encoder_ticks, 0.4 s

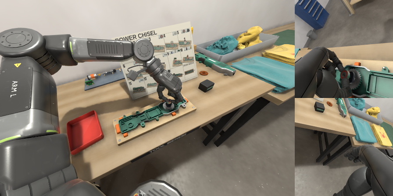R joints 134 87 -67 125 -72 100 -150, 332 -336 204, 0 0 -100, 97 26 0, 96, tips 15 -12 123, 21 106 124, 4 106 125, -13 107 122, -28 104 102. L joints -42 133 57 108 143 -50 -53, 451 119 57, 1 -5 -100, 0 100 -5, 7, tips 18 -31 107, 18 -61 108, 6 -45 62, -10 -43 56, -22 -42 51. Torso joints 160. Base. Head 29 35. Camera 169 41 379, 59 39 -71, 47 -88 -10
3569,3035,1282,3474,1230,3182,337,96,15,-12,123,21,106,124,4,106,125,-13,107,122,-28,104,102,1573,3556,2691,3273,3676,1478,1440,7,18,-31,107,18,-61,108,6,-45,62,-10,-43,56,-22,-42,51,160,0,0,2048,2373,2451

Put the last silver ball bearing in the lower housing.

3569,3035,1282,3474,1230,3182,337,96,15,-12,123,21,106,124,4,106,125,-13,107,122,-28,104,102,1567,3554,2688,3275,3672,1484,1437,0,18,-34,105,18,-55,106,6,-45,63,-11,-43,56,-21,-42,51,160,0,0,2048,2373,2451
